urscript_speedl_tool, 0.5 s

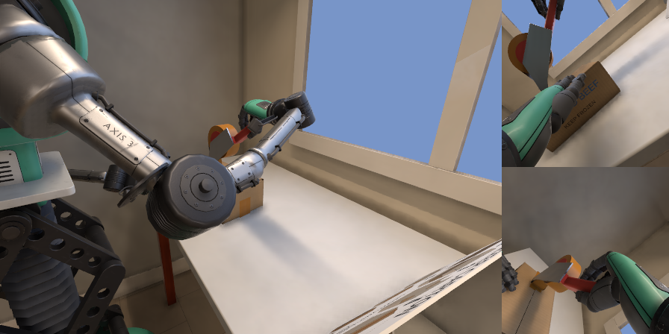R -8 154 727, -23 74 63, -55 -63 55, 17, tips 15 32 124, 19 64 125, 5 63 125, -13 54 120, -28 59 109. L -194 392 707, 44 87 20, -79 48 -37, 30, tips 55 -104 74, 27 -144 96, 4 -154 100, -18 -146 96, -40 -123 85. Base. Camera 435, 0 34 94, 100 -1 0

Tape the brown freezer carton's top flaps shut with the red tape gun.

speedl(in_tool([-0.003, -0.025, -0.014, 0.00, 0.00, 0.00]), a=5) # right
rq_move(250) # right
set_thumb([0.000, 0.000, 0.000]) # right
set_index([0.000, 0.000, 0.000]) # right
set_middle([0.000, 0.000, 0.000]) # right
set_ring([0.000, 0.000, 0.000]) # right
set_little([0.000, 0.000, 0.000]) # right
speedl(in_tool([0.000, 0.000, 0.000, 0.00, 0.00, 0.00]), a=5) # left
rq_move(214) # left
set_thumb([0.000, 0.000, 0.000]) # left
set_index([-0.002, 0.003, 0.004]) # left
set_middle([0.000, 0.002, 0.003]) # left
set_ring([0.000, 0.002, 0.004]) # left
set_little([-0.002, -0.008, -0.011]) # left
set_base([0.000, 0.000, 0.000])
